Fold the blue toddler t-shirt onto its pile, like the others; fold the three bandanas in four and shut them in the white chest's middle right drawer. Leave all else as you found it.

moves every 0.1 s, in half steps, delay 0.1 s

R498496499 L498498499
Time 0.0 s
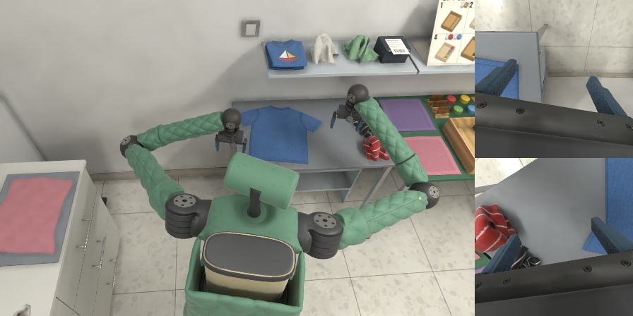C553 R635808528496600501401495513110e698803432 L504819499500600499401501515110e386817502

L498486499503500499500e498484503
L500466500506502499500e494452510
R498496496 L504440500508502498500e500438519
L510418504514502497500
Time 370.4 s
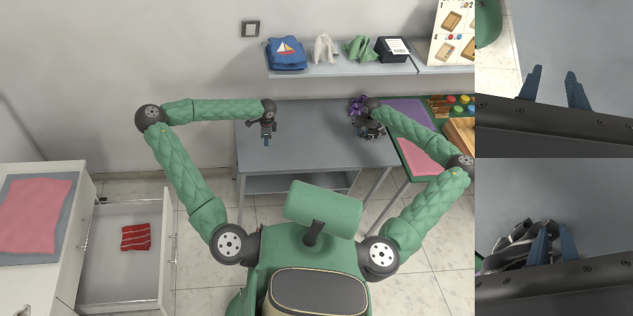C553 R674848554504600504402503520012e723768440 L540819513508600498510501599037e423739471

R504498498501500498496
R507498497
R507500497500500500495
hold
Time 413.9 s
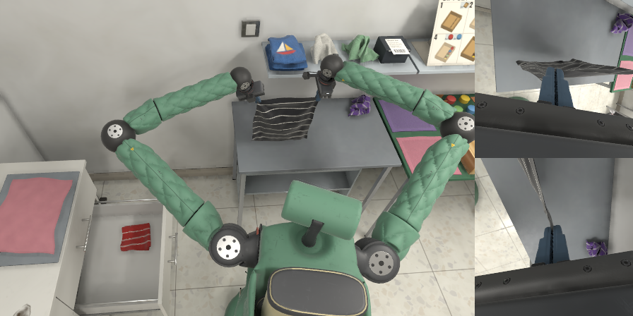C553 R595767535498597525491475596002e696718446 L524767532539585535592461492002e399735448

hold
hold
hold
hold
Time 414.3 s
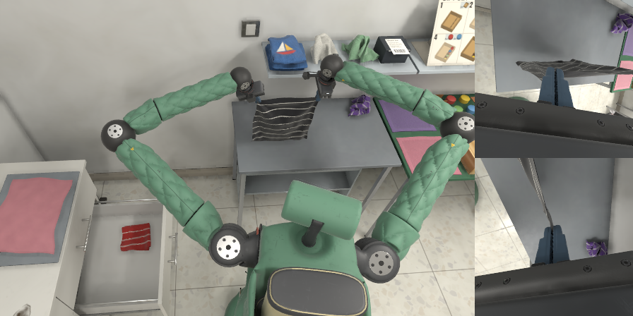C553 R595767535498597525491475596002e696718446 L524767533539585535592461492002e399735448

hold
hold
hold
R502504508504500500500e491504511 L502502508
R500512519509500501500e490508513 L502510520502500501500
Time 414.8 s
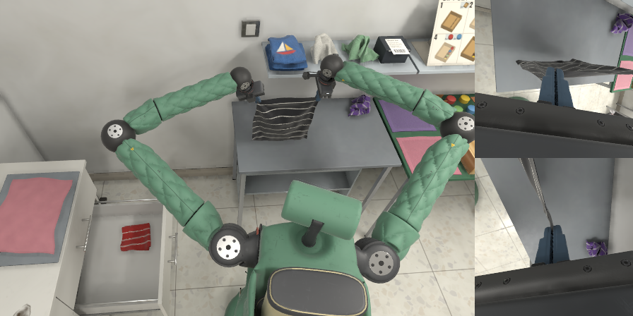C553 R595767535498597525491475596002e696718446 L524767533539585535592461492002e399735448

R499520525513500501500e493514515 L502522527503500502500
R499528525516500501500 L501528524504500500500
R499530516515500502500 L502528515504500500500
R500528504511500502500 L502530504504500500500
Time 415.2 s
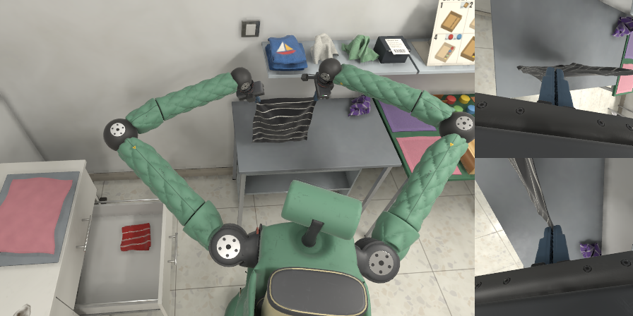C553 R594772541498594533491467594002e696719447 L524771538539585536592461492002e401737450

R503528488 L504530486
R504532474498500499500 L504532474e499510502
R504532467493500500500 L506530468
R504528467491500499500 L506526468497500501500
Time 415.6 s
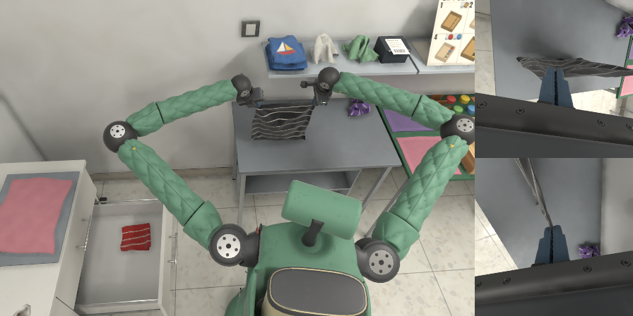C553 R594780539498593536491464593002e698722447 L524779536539584538592462491002e399739450

R504526467491500499500e500510507 L505524465
R503526464491500499500e501510506 L503524464497500501500
R504522463491500499500e504514505 L503522462497500501500
R505524461491500499500e504516505 L505524461496500500500
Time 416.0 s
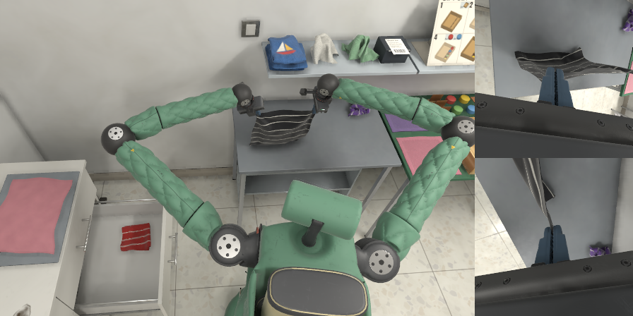C553 R594786532498595530491470595002e700723446 L525785530538585537592462492002e397741448

R504524463491500499500e504514505 L507524462496502500500
R504526463491500499500e503516507 L506526464496500500500
R505526465491500499500e506518506 L503528464496500500500
R505526465493500500500e506518506 L503528464494500499500
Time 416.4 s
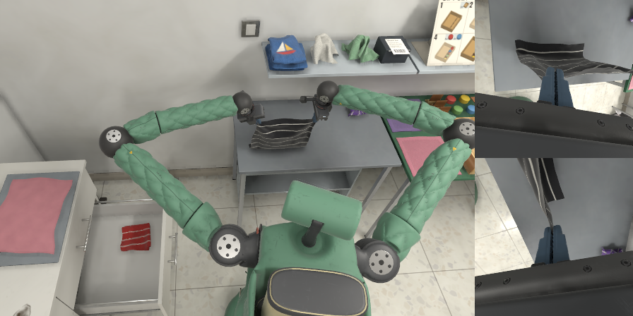C553 R595792524499597524491476597002e702725446 L526791522539586534592461493002e395743447

R505526465493500500500e507516504 L505526465494500499500
R505528465491500499500e503516507 L505526465496500500500
R505528465491500499500 L505526465496500500500
R505528465493500500500 L502526466496500500500
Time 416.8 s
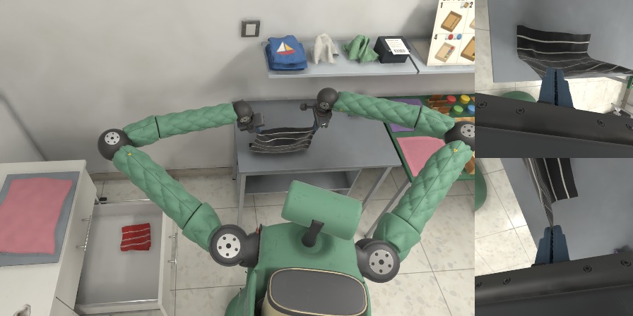C553 R596798517499598518491482598002e704727445 L526798515539587531592460494002e394745446

R504528467493500500500 L502526466494502501500
R502528466491500499500 L505528465494500501500
R504528467491500499500 L505530465494500499500
R504528467491500499500 L505528465494500499500e500510504
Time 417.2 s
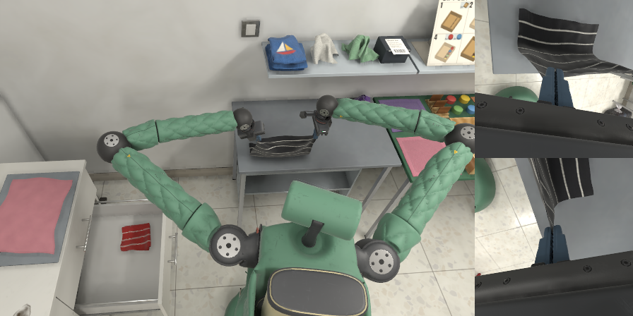C553 R596805510500599513491487599002e706730445 L526804508539588528592461496002e393748445

R504528467493500500500 L504526467496500500500e502504504
R504526467493500500500 L505526465496500500500
R505520473493500500500e501512506 L505522473496500500500
R503514480 L503514480
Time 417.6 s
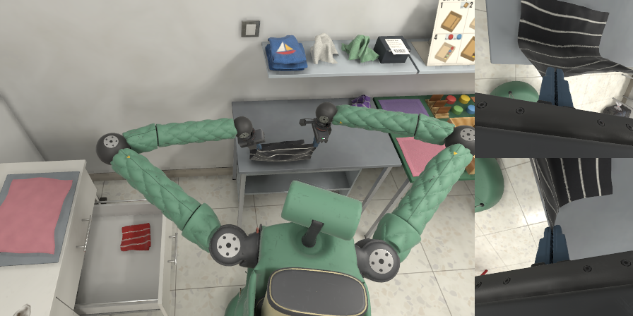C553 R597812503500600507491493599002e708733445 L527811501540588524591460497002e392750444

L503506488
R501502494 L501500494
hold
hold
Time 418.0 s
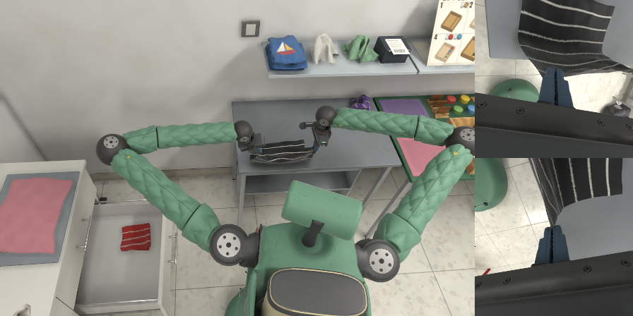C553 R597814501500600505491495599002e708733445 L527814498540589523591460498002e391751444

R501496498
hold
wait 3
R501498498498500499500 L503498499
R501500506496498500500 L501500506497500501500
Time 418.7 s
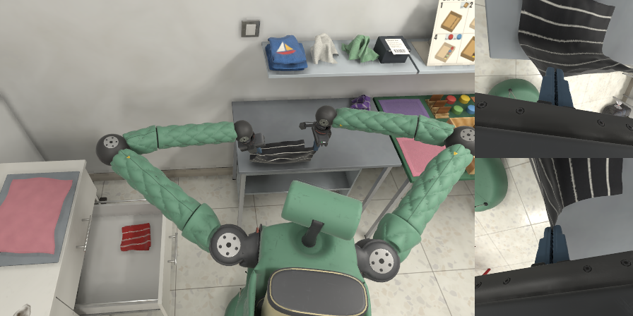C553 R597814501500600505491495599002e708733445 L527814498540589523591460498002e391751444

R500504512493498500500 L499504513496500500500
R499510521488500500500 L499508521494500499500
R500514526487500499500 L499510525491498499500
R501514529484498499500 L498510529489498498500
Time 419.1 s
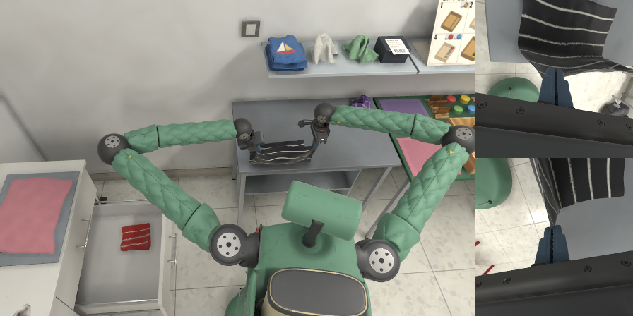C553 R596816505500600498490502599002e706735448 L527816502540589520591459499002e392751446

R500512526484498499500 L497512528491498499500
R499514525484498499500 L497514528491500499500
R498516527487498499500 L498514527491500499500
R499518528487500499500e466518533 L498516527492498498500
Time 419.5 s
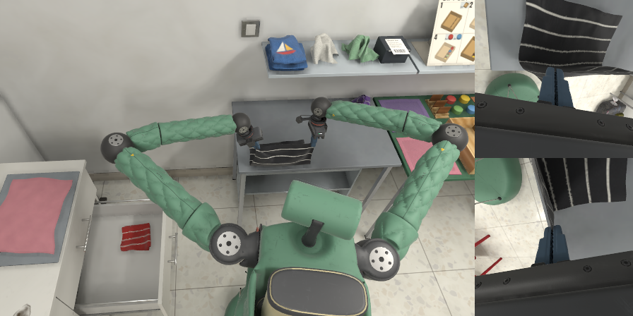C553 R596819511501599486488514598002e701739453 L526819509541590513591459503002e394753449

R499518528487500499500 L498516527492498498500e513510520
R498516527487498499500 L499516525492498498500e515508521
R499516528487498499500 L499518525492500498500e515510521
R499520525487500499500 L498520527492500498500
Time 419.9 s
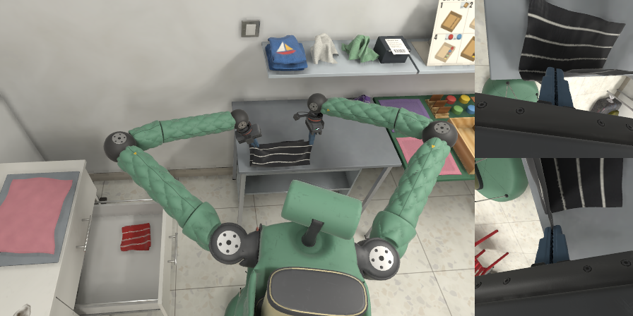C553 R595824517502597475488525596002e695742459 L525824515542590508590457507002e396755451

R499520525487500499500 L498518527492498498500
R499518525487498499500 L499518525492498498500
R499518525488498500500 L499518525492500498500
R500518523488500500500 L497518524495500497500
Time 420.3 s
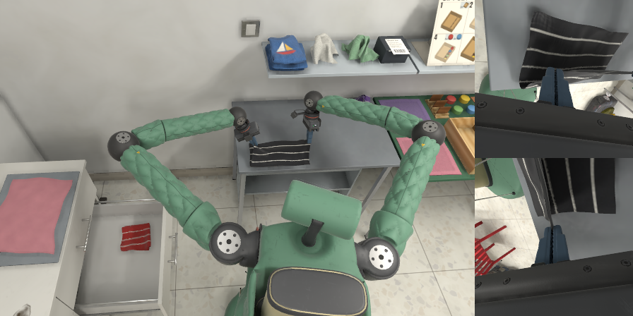C553 R595828523503594465488535593002e689747465 L525829521544590502589456510002e398758454

R500520523487500499500 L496518526495498497500
R499518525487498499500 L498520527495498497500
R497518524486498501500 L498520527492498498500e519512523
R499520525487498499500 L499520525492498498500
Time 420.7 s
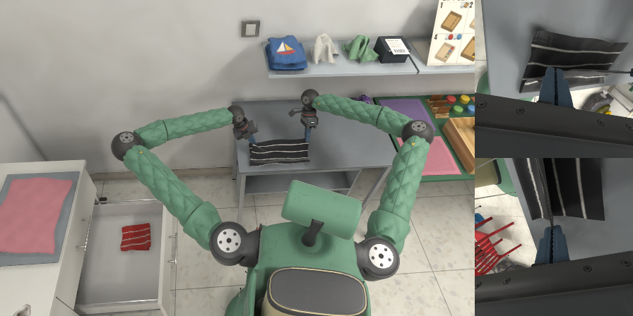C553 R594833529503590456487544589002e683752470 L524834527546589498588454513002e399761457

R498520522487498499500 L500518523495498497500
R499522521487500499500 L499522521495498497500
R498524518488500500500 L498524518
R501526514488500500500 L501526514497500498500
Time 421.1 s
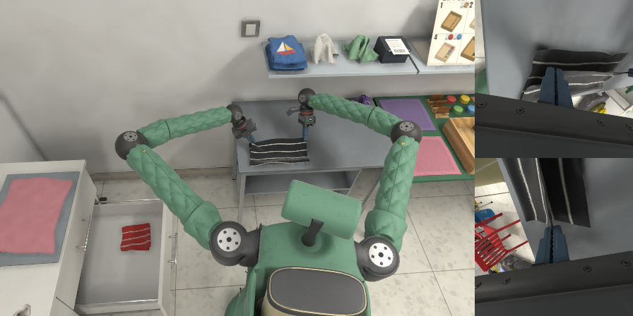C553 R594838535504584447487553584002e675759475 L523840532548587494587453517002e402764460

R503526511488500500500 L502526513
R502524508491500499500e460532520 L502522508498500499500e513516517
R501518506494500499500 L501514506e514512516
Le508510510
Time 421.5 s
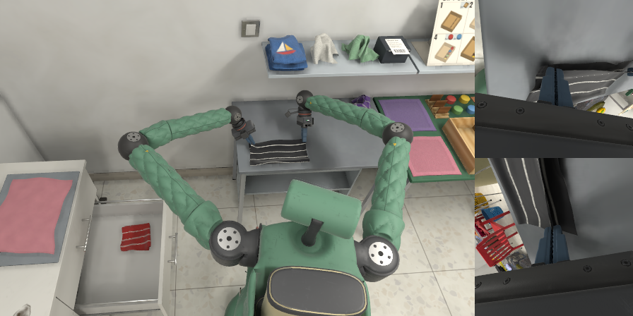C553 R594844537504580440487560579002e670764478 L523846535549587492586453517002e403767462

R501500498 L502500497
R502498497500500500500 L502498497
hold
L501496498498500499500
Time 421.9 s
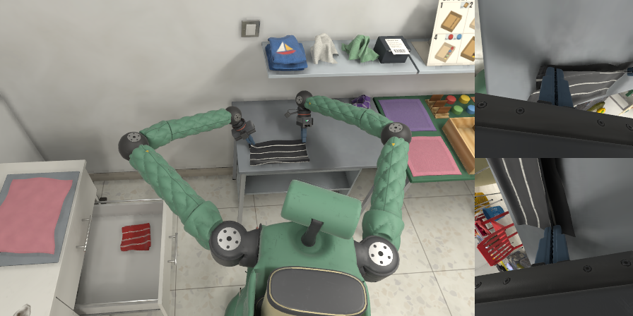C553 R594845538505579439487561579002e669765479 L523846535549587493586453517002e404768462

R501498498499500502515 L501496498498500499514
R503494495499500502513 L503496499500500500513
R504492490500500500500 L507494500
R502492492
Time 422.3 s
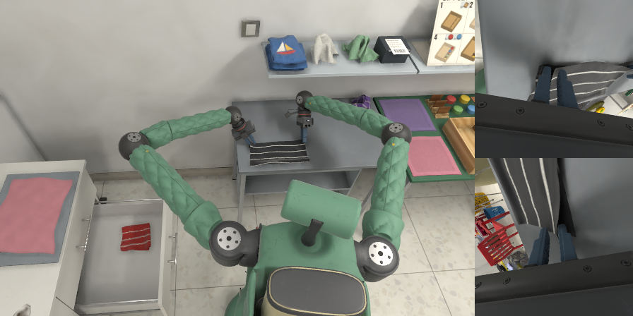C553 R594844537504579439487561578017e669765479 L523846535549587492586452518016e404768463

hold
L501496498
hold
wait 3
R499496502504500500500 L499498497502500504500
